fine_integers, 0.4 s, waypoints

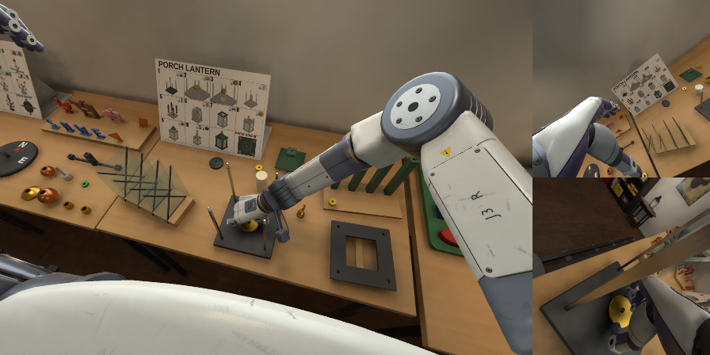R 394 137 783, 13 2 -99, -31 95 -2, 32, tips 16 15 109, 16 79 109, 7 45 63, -10 43 56, -22 41 51. L 358 485 1268, 0 0 -100, -100 0 0, 96, tips 15 12 123, 21 -106 124, 4 -106 125, -13 -107 122, -28 -104 102. Base. Head 14 55. Camera 120 17 1455, 56 14 -82, 24 -97 0
39411,13733,78312,-4732,29747,-64,3234,1645,1497,10944,1555,7921,10892,677,4540,6317,-1019,4304,5623,-2177,4149,5117,35802,48487,126783,22202,-22222,3,9600,1500,1198,12309,2112,-10566,12424,401,-10619,12530,-1257,-10691,12154,-2816,-10436,10223,0,0,0,2398,9610

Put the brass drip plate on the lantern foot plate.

39403,13731,78593,-4729,29751,-57,3377,1576,1389,11240,1508,8124,11248,678,4542,6308,-1072,4240,5661,-2114,4143,5147,35806,48489,126785,22203,-22223,2,9600,1500,1198,12309,2112,-10566,12424,401,-10619,12530,-1257,-10691,12154,-2817,-10436,10223,1,8,-1,2404,9608
